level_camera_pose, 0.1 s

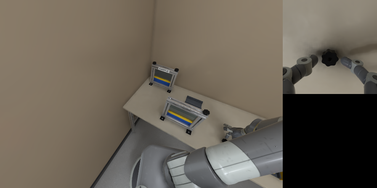R 661 787 203, 2 100 3, 56 -4 83, 48, tips 0 -38 175, 30 124 157, 0 34 178, -30 125 156. Base. Camera 821, 0 76 65, 100 0 0
R665697301502600503556496583048t500500500i500500500m500500500r500500500 B500500500

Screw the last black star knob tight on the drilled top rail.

R665698301502600503556496583028t500511500i500501499m500490501r500500501
